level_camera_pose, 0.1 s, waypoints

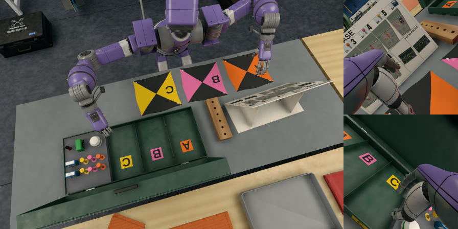R -333 870 289, 0 100 0, 43 0 -90, 34, tips 15 23 125, 24 72 125, 6 71 125, -10 41 66. L 450 871 652, 0 100 0, -6 0 100, 96, tips 15 12 123, 21 -106 124, 4 -106 125, -13 -107 122. Base. Camera 1022, -2 93 38, 100 2 0
R417717322500600500543500410034t500500500i500500500m500500500r500500500 L612718413500600500494500600096t500500500i500500500m500500500r500500500 B500500500

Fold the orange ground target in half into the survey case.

Rm500501500 L613718413500600500493500600096 B486528500
